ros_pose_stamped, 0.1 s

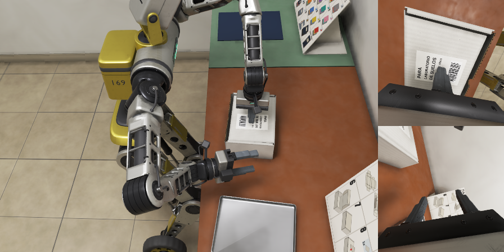R 357 -250 151, 95 30 -11, 11 0 99, 70. L 362 -13 93, -1 0 -100, -99 10 1, 0. Base. Camera 298 -1066 1221, -11 67 -74, 99 8 -7
right_pose: {position: {x: 0.3567, y: -0.2504, z: 0.1506}, orientation: {x: 0.447, y: 0.594, z: 0.546, w: 0.386}}
right_gripper: {position: 0.0698}
left_pose: {position: {x: 0.3621, y: -0.0135, z: 0.0927}, orientation: {x: 0.671, y: -0.741, z: -0.003, w: 0.003}}
left_gripper: {position: 0.0000}
base: {forward: 0.0000, left: 0.0000, turn_left: 0.000}

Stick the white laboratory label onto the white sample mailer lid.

right_pose: {position: {x: 0.3566, y: -0.2501, z: 0.1506}, orientation: {x: 0.447, y: 0.594, z: 0.546, w: 0.386}}
left_pose: {position: {x: 0.3621, y: -0.0135, z: 0.0882}, orientation: {x: 0.671, y: -0.741, z: -0.003, w: 0.003}}
left_gripper: {position: 0.0003}
